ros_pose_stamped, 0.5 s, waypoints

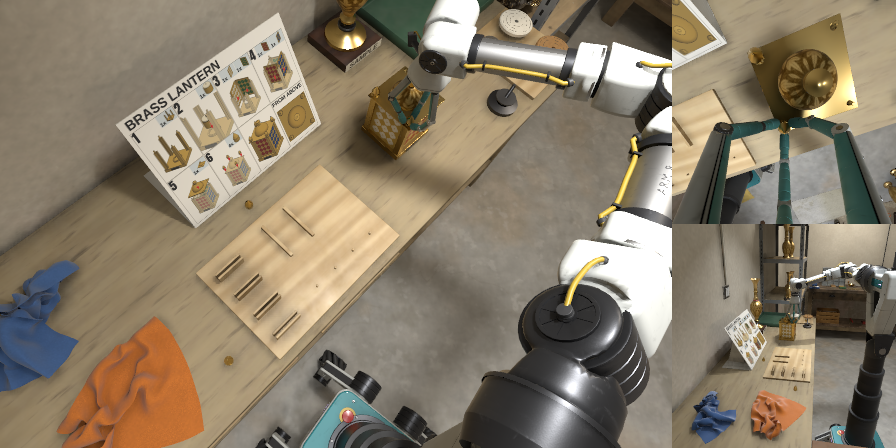R 399 -611 943, 0 0 -100, -85 -52 0, 14, tips 0 -14 199, 12 7 199, -11 7 199. Base. Camera 231 21 1808, 16 -34 -93, -80 -60 9
pose: {position: {x: 0.3991, y: -0.6108, z: 0.9435}, orientation: {x: -0.872, y: 0.489, z: 0.001, w: 0.003}}
gripper: {position: 0.0145}
thumb: {thumb_x: 0.0000, thumb_y: -0.0135, thumb_z: 0.1994}
index: {index_x: 0.0125, index_y: 0.0067, index_z: 0.1995}
middle: {middle_x: -0.0111, middle_y: 0.0072, middle_z: 0.1993}
base: {forward: 0.0000, left: 0.0000, turn_left: 0.000}

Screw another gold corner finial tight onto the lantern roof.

pose: {position: {x: 0.3988, y: -0.6116, z: 0.9438}, orientation: {x: -0.940, y: 0.341, z: 0.001, w: 0.003}}
gripper: {position: 0.0256}
thumb: {thumb_x: 0.0000, thumb_y: -0.0204, thumb_z: 0.1996}
index: {index_x: 0.0180, index_y: 0.0105, index_z: 0.1997}
middle: {middle_x: -0.0167, middle_y: 0.0103, middle_z: 0.1996}
base: {forward: 0.0000, left: 0.0008, turn_left: 0.000}
